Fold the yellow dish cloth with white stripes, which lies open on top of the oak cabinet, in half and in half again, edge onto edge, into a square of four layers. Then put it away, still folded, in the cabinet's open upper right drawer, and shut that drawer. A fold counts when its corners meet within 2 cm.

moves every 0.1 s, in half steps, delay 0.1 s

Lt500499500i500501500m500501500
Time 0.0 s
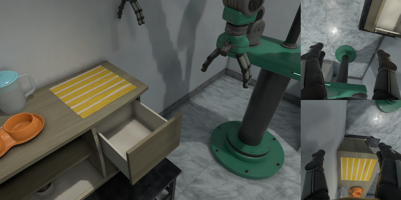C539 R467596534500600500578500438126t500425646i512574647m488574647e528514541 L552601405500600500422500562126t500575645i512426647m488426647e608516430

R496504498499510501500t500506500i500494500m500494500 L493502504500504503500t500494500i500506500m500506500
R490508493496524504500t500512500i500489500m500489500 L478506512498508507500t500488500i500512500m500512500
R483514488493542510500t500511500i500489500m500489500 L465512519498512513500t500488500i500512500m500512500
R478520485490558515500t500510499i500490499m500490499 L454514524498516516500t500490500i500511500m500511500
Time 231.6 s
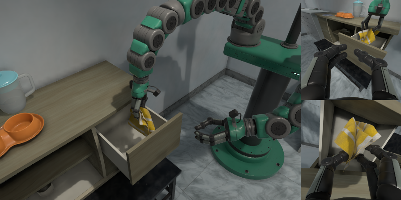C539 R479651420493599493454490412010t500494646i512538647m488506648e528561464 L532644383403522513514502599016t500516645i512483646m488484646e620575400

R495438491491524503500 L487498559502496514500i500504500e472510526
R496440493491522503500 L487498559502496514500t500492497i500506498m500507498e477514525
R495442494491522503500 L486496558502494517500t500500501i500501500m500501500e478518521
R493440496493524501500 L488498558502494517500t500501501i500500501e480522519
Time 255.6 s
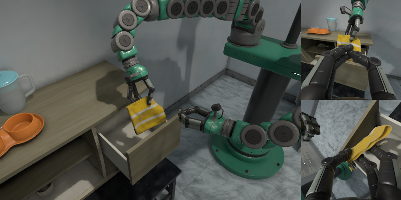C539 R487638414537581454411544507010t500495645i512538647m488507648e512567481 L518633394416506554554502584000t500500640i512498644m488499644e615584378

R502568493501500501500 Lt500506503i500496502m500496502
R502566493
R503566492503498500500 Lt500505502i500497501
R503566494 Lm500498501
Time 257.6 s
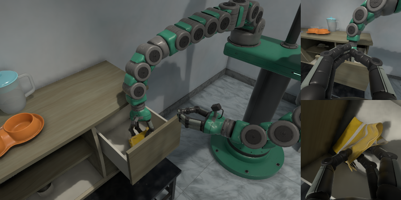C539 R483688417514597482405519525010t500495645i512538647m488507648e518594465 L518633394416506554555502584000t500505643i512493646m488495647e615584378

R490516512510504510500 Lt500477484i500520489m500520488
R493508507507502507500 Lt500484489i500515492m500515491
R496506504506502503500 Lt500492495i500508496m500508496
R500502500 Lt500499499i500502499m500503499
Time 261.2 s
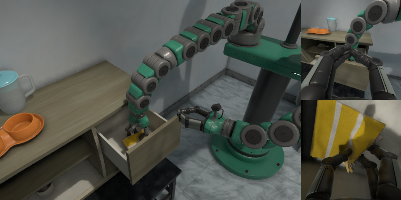C539 R476699424496600502407496537010t500495645i512538647m488507648e524601457 L518633394416506554554502584000t500505642i512493646m488495647e615584378

R498508504503502503500 Lt500483490i500515492m500514492
R499504501503502503500 Lt500477485i500520489m500519489
Lt500484489i500515492m500515492
Lt500492495i500508496m500508496
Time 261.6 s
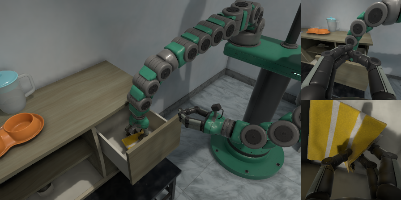C539 R475700425494600504408492539010t500496645i512538647m488507648e525602456 L518633394416506554555502584000t500499639i512498644m488499645e615584378

Lt500498499i500502499m500503499
Ri500503500m500489495 Lt500504501i500498501m500498501
Ri500509500m500504500 Lt500506502i500496502m500496502
Ri500509500 Lt500506502
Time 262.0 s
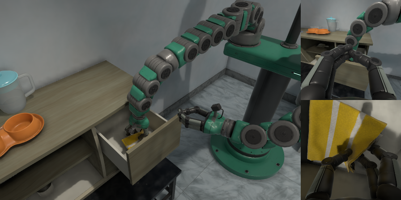C539 R475700425494600504408492539010t500496645i512539647m488508649e525602456 L518633394416506554555502584000t500502640i512496645m488497646e615584378

Ri500509500m500504500 Li500497501
Ri500507500m500504500
Rm500504500 Lt500495498i500504498m500505498
Rm500504500 Lt500484492i500513494m500513493
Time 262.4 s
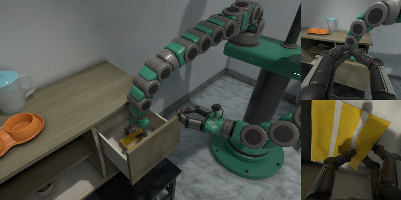C539 R475700425494600504408492539011t500505640i512549647m488517650e525602456 L518633394416506554555502584000t500506642i512493646m488495647e615584378

Rm500504499 Lt500505503i500501501m500499501
Rm500504499 Lt500507504
Rm500504499 Lt500506504
Rm500505500
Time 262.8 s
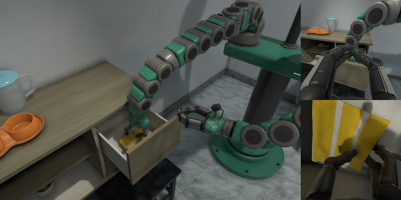C539 R475700425494600504408492539012t500507639i512551647m488521649e525602456 L518633394416506554555502584000t500508644i512495647m488495647e615584378

Rm500506500 Li500501500
Rm500506500 Lt500498500m500500499
Rm500506500 Lt500500499i500502499m500502498
Rm500506500 Lt500490494i500510495m500511494
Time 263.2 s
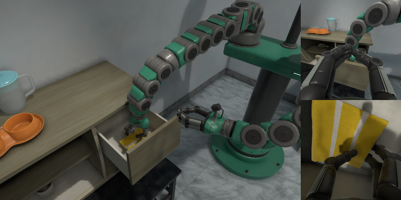C539 R475700425494600504408492539015t500507639i512551647m488528649e525602456 L518633394416506554555502584000t500508645i512495647m488495647e615584378

Rm500506500 Lt500480488i500517491m500518491
Rm500506500 Lt500476485i500520488m500521488
Rm500506500 Lt500483491i500514493m500514493
Rm500506500 Lt500491495i500508496m500508496
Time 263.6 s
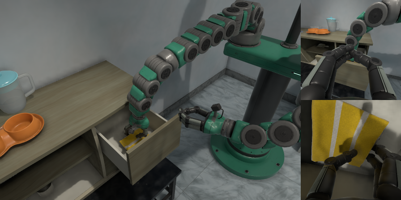C539 R475700425494600504408492539018t500507639i512551647m488534649e525602456 L518633394416506554555502584000t500503642i512500644m488500644e615584378

Rm500506499 Lt500497499i500503499m500503499
Rm500506499 Lt500503501i500498501m500498501
Rm500506499 Lt500504501i500497501m500497501
Rm500507499 Lt500504501
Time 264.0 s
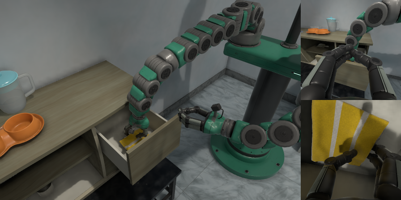C539 R475700425494600504408492539022t500507639i512551647m488541648e525602456 L518633394416506554555502584000t500506643i512498646m488498646e615584378

Rm500507499
Rm500507499
Lt500495498i500504498m500504498
Lt500484492i500513494m500513494
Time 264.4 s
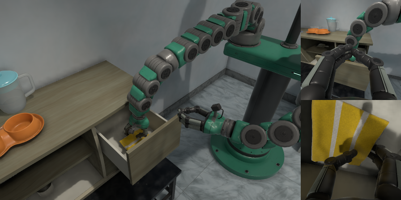C539 R475700425494600504408492539025t500507639i512551647m488549647e525602456 L518633394416506554555502584000t500508644i512497646m488497646e615584378

Lt500475485i500520489m500520489
Lt500478486
Ri500507499m500507499 Lt500483489i500514492m500514492
Ri500502501m500502501 Lt500490494i500509495m500509495
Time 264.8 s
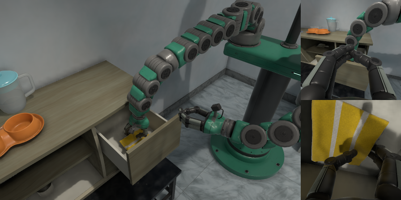C539 R475700425494600504408492539026t500507639i512551647m488550647e525602456 L518633394416506554555502584000t500503642i512500644m488500644e615584378

Lt500496497i500504498m500504498
Ri500500501m500500501 Lt500502500i500499500m500499500
Ri500502501m500502501 Lt500505502i500496502m500496502
Lt500505502
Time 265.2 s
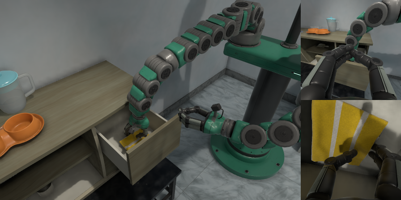C539 R475700425494600504408492539029t500507639i512554648m488554648e525602456 L518633394416506554555502584000t500505642i512499645m488499645e615584378

Ri500503500m500503500 Li500497501
Ri500503500m500503500 Lt500502500
Ri500503500m500503500 Lt500489495i500508496m500508496
Rm500503500 Lt500479488i500516491m500517491
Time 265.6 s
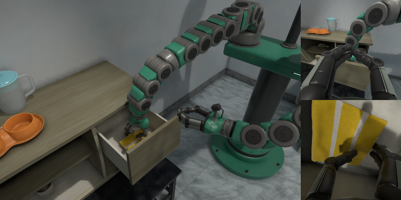C539 R475700425494600504408492539033t500507639i512558648m488557648e525602456 L518633394416506554555502584000t500509643i512496646m488496646e615584378

Ri500503500m500503500 Lt500477486i500519489m500519488
Rm500503500 Lt500485492i500512493m500513493
Ri500503500 Lt500493497i500507497m500507497
Rm500503500 Lt500500499i500501500m500501500
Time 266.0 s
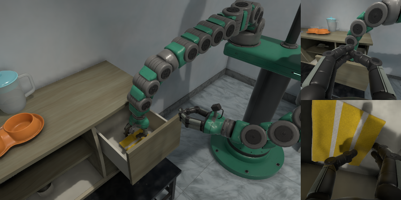C539 R475700425494600504408492539036t500507639i512560648m488560648e525602456 L518633394416506554555502584000t500502641i512500644m488501644e615584378

Ri500503500 Lt500506502i500497501m500497501
Rm500503500 Lt500506502i500496501m500496501
Ri500503500m500503500 Lt500505502i500497501
Ri500503500
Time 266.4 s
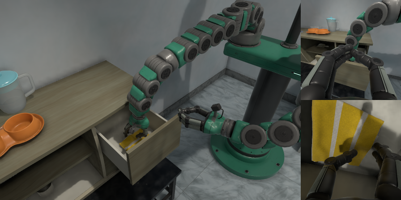C539 R475700425494600504408492539039t500507639i512564648m488564648e525602456 L518633394416506554555502584000t500507642i512497645m488497646e615584378

Rm500503500 Lt500501501
Ri500503500m500503500 Lt500489495i500508496m500509496
Ri500503499 Lt500479489i500517491m500517491
R500490500i500503499m500503499 Lt500477486i500519489m500519489
